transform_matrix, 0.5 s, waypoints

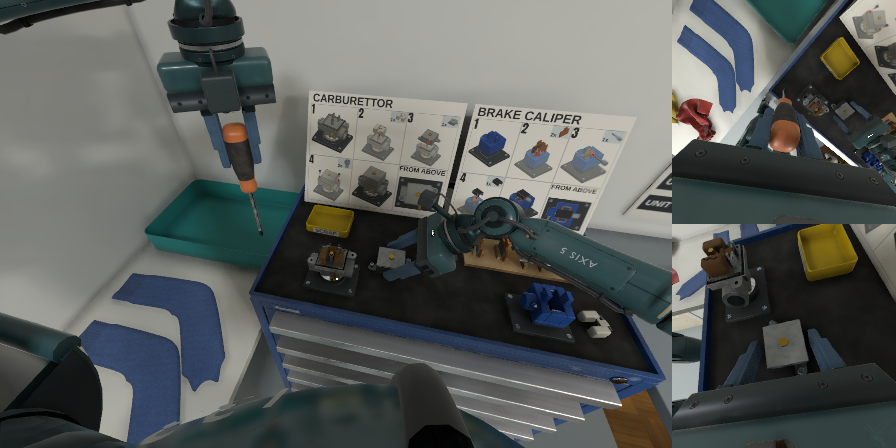R 487 0 22, -1 70 -71, 100 2 0, 66. L 407 232 273, 2 2 -100, 51 -86 -1, 29. Base. Head 15 44. Camera 109 21 474, 69 18 -70, 25 -97 0
right matrix: -0.019 1.000 -0.015 0.487 0.711 0.024 0.703 0.000 0.703 0.003 -0.711 0.022; gripper: 0.066
left matrix: 0.862 0.506 0.017 0.407 0.506 -0.862 0.017 0.232 0.024 -0.006 -1.000 0.273; gripper: 0.029
base: 0.000 0.000 0.000
head: 0.254 0.770

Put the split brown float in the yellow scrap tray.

right matrix: 0.061 0.996 0.066 0.461 0.711 -0.090 0.697 0.036 0.700 0.004 -0.714 0.115
left matrix: 0.862 0.506 0.017 0.407 0.506 -0.862 0.017 0.232 0.024 -0.006 -1.000 0.274; gripper: 0.000
